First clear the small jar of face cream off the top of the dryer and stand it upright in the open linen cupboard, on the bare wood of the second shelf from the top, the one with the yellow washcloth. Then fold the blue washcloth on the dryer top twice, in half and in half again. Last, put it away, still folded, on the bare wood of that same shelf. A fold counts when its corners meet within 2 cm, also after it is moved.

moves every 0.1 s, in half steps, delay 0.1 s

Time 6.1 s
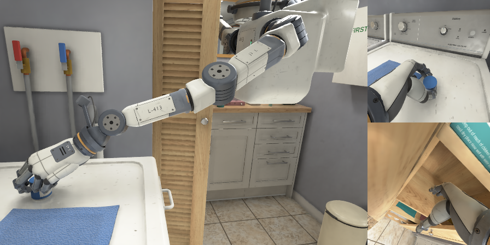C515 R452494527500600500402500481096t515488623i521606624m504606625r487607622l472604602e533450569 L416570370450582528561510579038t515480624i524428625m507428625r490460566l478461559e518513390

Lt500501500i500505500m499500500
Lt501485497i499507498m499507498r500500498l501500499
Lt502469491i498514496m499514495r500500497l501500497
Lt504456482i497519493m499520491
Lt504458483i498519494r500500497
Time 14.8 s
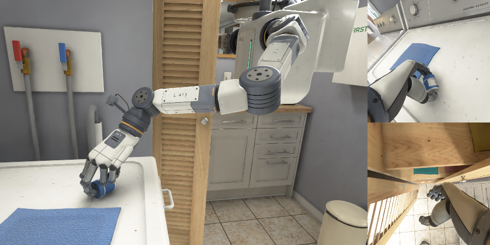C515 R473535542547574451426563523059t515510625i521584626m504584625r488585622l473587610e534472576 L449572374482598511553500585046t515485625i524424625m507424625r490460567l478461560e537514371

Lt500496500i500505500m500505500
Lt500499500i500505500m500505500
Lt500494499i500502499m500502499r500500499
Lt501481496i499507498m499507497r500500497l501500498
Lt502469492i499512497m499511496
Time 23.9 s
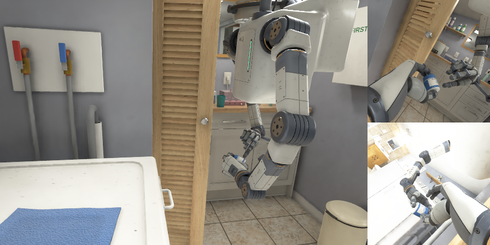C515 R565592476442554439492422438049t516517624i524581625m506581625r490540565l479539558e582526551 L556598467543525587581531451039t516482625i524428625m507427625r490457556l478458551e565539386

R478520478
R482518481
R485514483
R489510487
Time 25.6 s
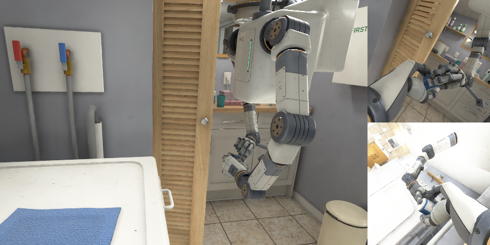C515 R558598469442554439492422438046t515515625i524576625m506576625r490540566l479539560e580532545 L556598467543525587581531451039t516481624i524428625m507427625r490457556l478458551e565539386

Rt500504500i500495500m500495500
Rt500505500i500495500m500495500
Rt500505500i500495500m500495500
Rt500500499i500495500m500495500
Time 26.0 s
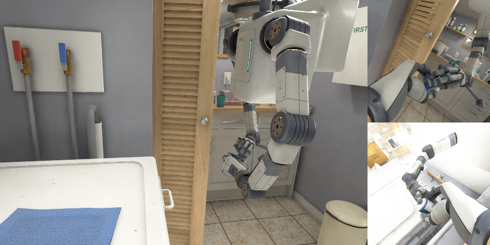C515 R558598469442554439492422438037t515519625i524571626m506571625r490540566l479539560e580532545 L556598467543525587581531451039t516481624i524428625m507427625r490457556l478458551e565539386

Rt500506499i500497499m500498499
Rt501519496i499492498m500493497r500500498l500500498
Rt502531491i498488496m500488495r500500497l500500497
Rt503533490i498486496m500486495
Rt503532490i498484496m499485495r500500497l501500497
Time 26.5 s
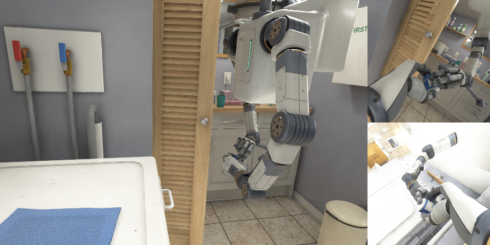C515 R558598469442555439492422438034t515521624i523569625m506570625r490540564l479539557e580532545 L556598467543525587581531451039t516481624i524428625m507427625r490457556l478458551e565539386

Rr500500497
Rl501501498
Ri499484495m500485494r500500497l500500498
Lt501484497i499509498m499508498
Rr500500497l500500498 Lt500499500i500500501m500501500
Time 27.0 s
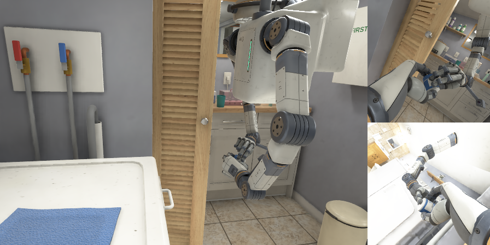C515 R558598469442554439492422438033t515521624i523569626m506569625r491540560l479540555e580532545 L556598467543525587581531451039t516481624i524428625m507427625r490457556l478458551e565539386

Lt500502500i500498500m500498500
Lt500504500i500496500m500496500
Rr499501499l500501499 Lt500509500i500490500m500490500r500501502l500501501
Lt500521499i500477499m500478499r500504503l501503503
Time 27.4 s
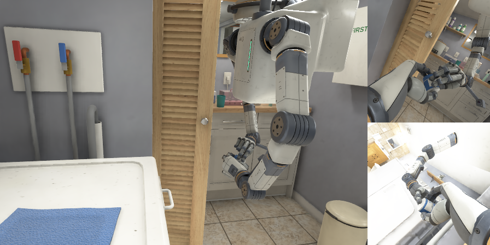C515 R558598469442554439492422438033t515521624i524569625m506569625r491540558l479540553e580532545 L556598467543525587581531451046t515485624i524425625m507424625r490457556l478458551e565539386

Lt500521500i500479500m500478500r500502506l501503505
Rr500501499l500501499 Lt500514500i500485500r500501504l501501506
Lr500500503l500500505
Lr500499504
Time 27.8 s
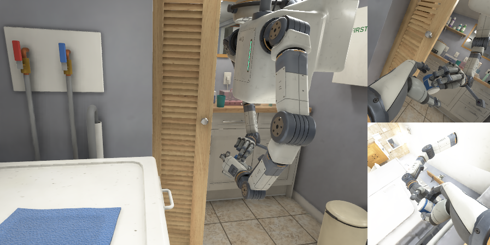C515 R558598469442554439492422438033t515521624i524569625m506569625r490541557l478541551e580532545 L556598467543525587581531451091t515506625i524401626m507401625r490460561l478461557e565539386

Rr500502499 Lm499500500
Ll501500501
Lr500500502l501500501
hold
L498500496r500501501
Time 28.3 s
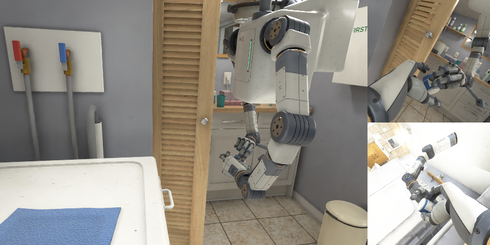C515 R558598469442554439492422438033t515521624i524569625m506569625r490543556l478541551e580532545 L556598467543525587581531451091t515506625i524401626m506401625r490459565l479461559e565539386

L495498490
R504496504 L491494483
R507492507 L486492471
R511490513 L477488462500498498500
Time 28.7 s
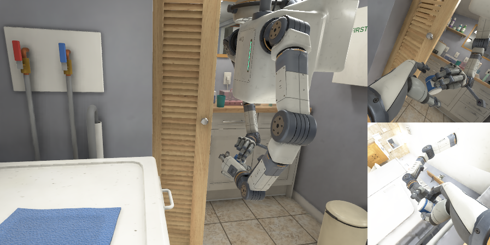C515 R559597470442555439492422438033t515521624i524569625m506569625r490543556l478541551e580532545 L555598464543525587581531451091t515506625i524401626m506401625r490460566l479461559e564538385

R514486519500498502500 L464482453498494496500
R510484529500496504500 L448474448496488496500
R501486542502496506500 L438470447492482497500
R492486555505492508500t504532490 L430464447490478495500
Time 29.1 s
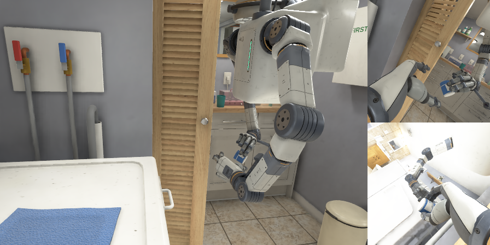C515 R561594477442554438495422437033t515521624i524569625m506569625r490543556l478541551e580528551 L544592452536527589586527457091t515506625i524401626m506401625r490460566l479461559e563530375

R486486569507488509500 L423458446490476495500
R480486578507486509500 L423454444492476495500
R480484580507484509500 L423450444492476495500
R478482580507484511500 L425450446490476495500
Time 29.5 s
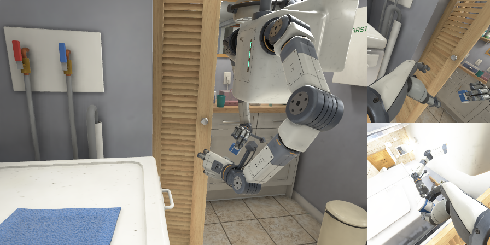C515 R557591492445553435507426433033t516521624i524569625m506569625r490543556l478541551e573521561 L527582440521533592593521471091t515506625i524401626m506401625r490460566l479461559e565519365

R476480580509484511500 L425448444490474495500
R472478576511484509500 L427448444490474495500
R466474575511486509500 L427446444490474495500
R461474567511488511500 L429448445488474495500
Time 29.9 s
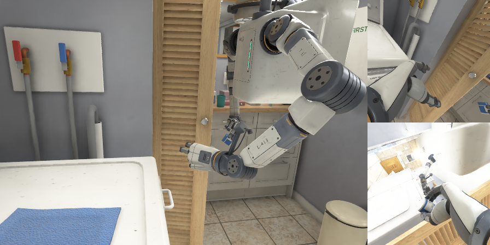C515 R552586507449554433520431430033t516521624i524569625m506569625r490543556l478541551e566513568 L512573429507539592598516486091t515506625i524401626m506401625r490460566l479461559e567510360

R453472562511490513500 L429452441487472493500
R446472554511492513500 L429456439487470493500
R440472547511494515500 L431460439485468491500
R435470539511496515500 L433466437485468489500
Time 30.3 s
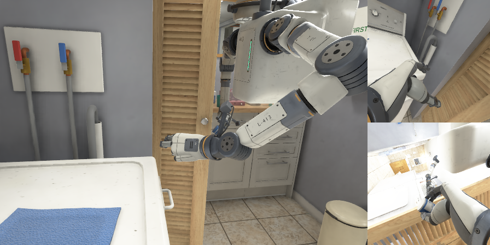C515 R539579521448555434532441426033t516521624i524569625m506569625r490543556l478541551e555501576 L494561415488550586599509509091t515506625i524401626m506401625r490460566l479461559e570498355

R432470532511498517500 L435474437485468489500
R426470524511500517500 L435480435485468489500
R425470518509502517500 L441488437485468489500
R425468514510502519500 L442492432485466489500
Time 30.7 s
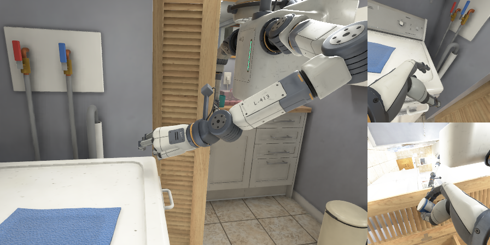C515 R526573526443553438539451422033t516521624i524569625m506569625r490543556l478541551e548494577 L481557402475559577596503529091t515506625i524401626m506401625r490460566l479461559e569495354

R426468508510504519500 L444496432485468489500
R426466504508506519500 L444500432485468489500
R426464502508506519500 L448502432487466487500
R428462502508506519500 L452504432487466487500
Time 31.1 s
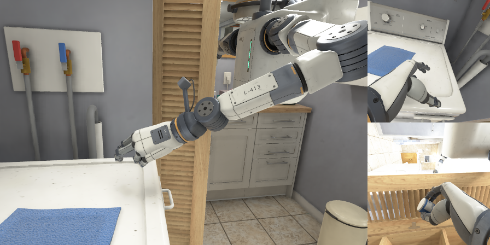C515 R509566528433548443543462418033t516521624i524569625m506569625r490543556l478541551e539486577 L469557387463569562586500551091t515506625i524401626m506401625r490460566l479461559e566494354

R428460502508508519500 L454504429487468487500
R430460502508510519500 L458504431487468487500
R430458504508512519500 L460504431487466487500
R432454505508512519500 L464504433487466487500
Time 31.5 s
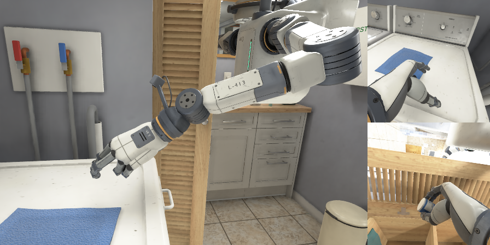C515 R493556529424541451542473413033t516521624i524569625m506569625r490543556l478541551e532478576 L459559371457578546570497571091t515506625i524401626m506401625r490460566l479461559e561497355

R432452507508512519500 L467502434487468485500
R434452507508512519500 L471502436489468485500
R439452509510514519500 L477502440489468485500
R439450511510516521500 L483500441489468485500
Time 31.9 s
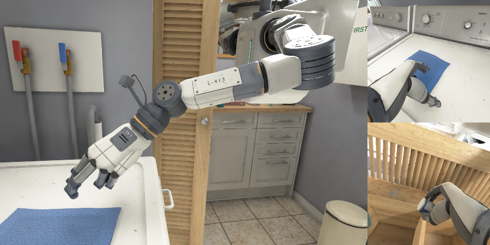C515 R478546530414532460536484408033t516521624i524569625m506569625r490543556l478541551e528469573 L452559356457586528551497586091t515506625i524401626m506401625r490460566l479461559e552499358

R439448509508516521500 L485498443489466483500
R438448505506516520500 L492500445491468483500
R436448499506518520500 L498498446491468483500
R441452495505516518500 L502500452491470483500
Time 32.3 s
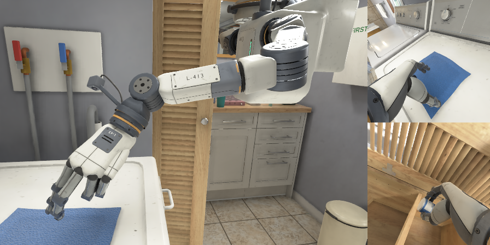C515 R463532532405519475524496403033t516521624i524569625m506569625r490543556l478541551e528461571 L450560341465593510525499597091t515506625i524401626m506401625r490460566l479461559e541501362

R449458490505514516500 L505500459493474485500
R459468491503512512500 L506500469495480488500
R473478492501508508500 L504500480495486492500
R488488495500504504500 L503500490498492494500
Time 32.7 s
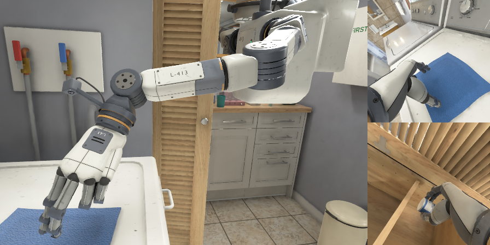C515 R454525531402512484516500401033t516521624i524569625m506569625r490543556l478541551e529460572 L451560334473596502510501599091t515506625i524401626m506401625r490460566l479461559e535501365

L502500496
hold
R500500500
hold
R496502498
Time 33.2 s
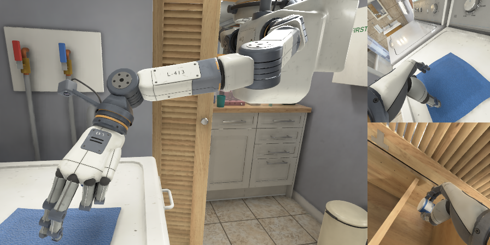C515 R453524531402510485515500401033t516521624i524569625m506569625r490543556l478541551e530460572 L452560333475597501508501600091t515506625i524401626m506401625r490460566l479461559e533501367

R488504497e494508500
R475506492e492520503
R461510487e495536508
R451512484e499548512
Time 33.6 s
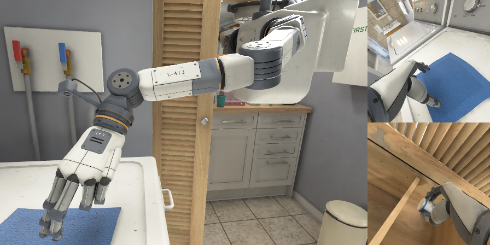C515 R450525530402510485515500401033t516521624i524569625m506569625r490543556l478541551e529462572 L452560333475597501508501600091t515506625i524401626m506401625r490460566l479461559e533501367

R449512486e491550507
R451512488500502500500e476532496
R453514488e457516483
R457516485e448508476
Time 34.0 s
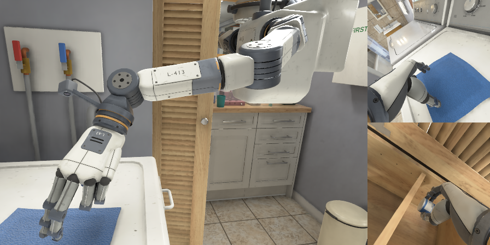C515 R440527526402510485515500401033t516521624i524569625m506569625r490543556l478541551e526471573 L452560334475597501508501600091t515506625i524401626m506401625r490460566l479461559e533501367

R465516489e456504477
R479516494e471506484
R490516495
R494516496
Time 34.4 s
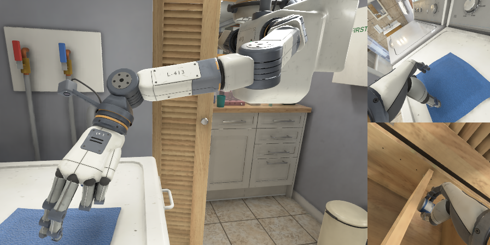C515 R432531524402510485515499401033t516521624i524569625m506569625r490543556l478541551e517473569 L452560333475597501508501600091t515506625i524401626m506401625r490460566l479461559e533501367

R494512498
R498508500
hold
R500500500
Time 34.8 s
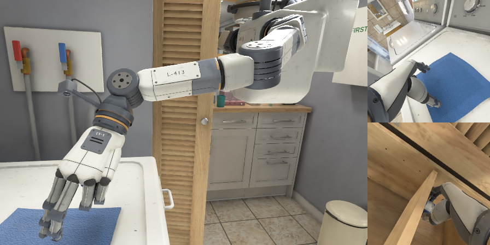C515 R431533524402510485515499401033t516521624i524569625m506569625r490543556l478541551e514474567 L452560333475597501508501600091t515506625i524401626m506401625r490460566l479461559e533501367

hold
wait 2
R500502500
R500504500
R500506500e485488487
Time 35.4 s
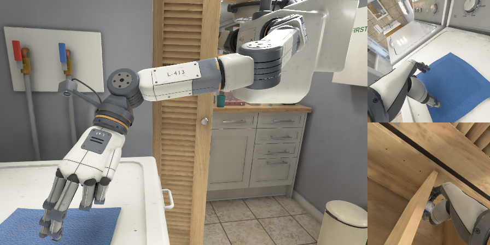C515 R431534523402510485515499401033t516521624i524569625m506569625r490543556l478541551e513474566 L452560334475597501508501600091t515506625i524401626m506401625r490460566l479461559e533501367

hold
hold
hold
Rt502517497i499492498m500493498
Rt500499500i500499500m500499500
